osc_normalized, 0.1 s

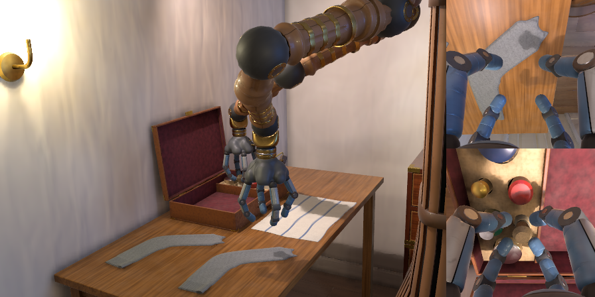R 705 -232 860, 0 0 -100, 80 60 0, 44, tips 0 -31 179, 32 0 179, 0 32 179, -32 0 179. L 406 302 929, 0 0 -100, -82 -58 0, 80, tips 0 50 179, 49 0 179, 0 -49 179, -49 0 179. Base. Camera -35 1590 1484, 40 -88 -25, -92 -40 -5

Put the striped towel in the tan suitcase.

[0.000, 0.000, 0.062, 0.000, 0.000, 0.000, 0.56, 0.000, 0.000, 0.000, 0.000, 0.000, 0.000, 0.000, 0.000, 0.000, 0.000, 0.000, 0.000, 0.000, 0.000, 0.000, 0.000, 0.000, 0.000, 0.19, 0.000, 0.000, 0.000, 0.000, 0.000, 0.000, 0.000, 0.000, 0.000, 0.000, 0.000, 0.000, 0.000, 0.000, 0.000]
